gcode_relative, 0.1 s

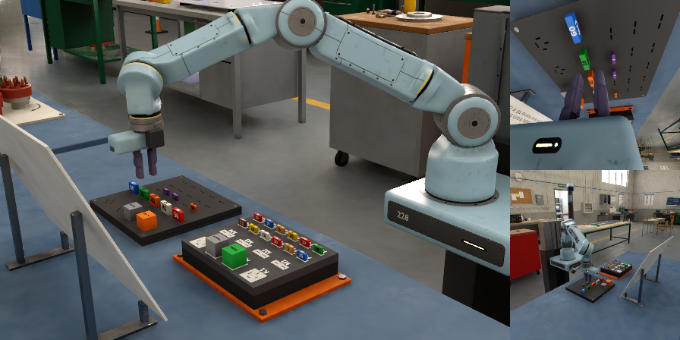R 633 -342 80, 0 0 -100, -100 -1 0, 18. Base. Camera 1204 792 537, -56 -75 -35, -80 60 -2

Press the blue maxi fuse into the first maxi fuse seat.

G91 G1 X2.5 Y-13.4 Z-3.8
